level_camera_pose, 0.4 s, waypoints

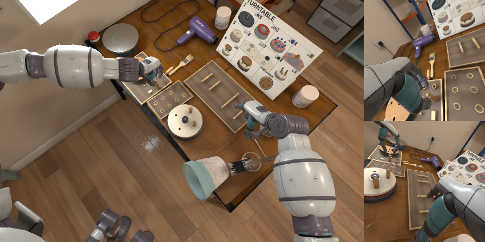R 252 827 298, -17 99 -4, -21 0 98, 85, tips 21 -14 152, 21 130 153, 9 54 93. L -141 846 526, 0 100 0, -39 0 -92, 31, tips 22 -32 153, 33 -84 155, 9 -84 154. Base. Camera 1695, -1 94 34, 100 1 0
R563707324483599496479500598085t500500500i500500500m500500500 L465712381500600500461500408031t500500500i500500500m500500500 B500500500

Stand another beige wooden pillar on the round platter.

Rt500501501m500500499 L465712382500600500461500408032m500499500
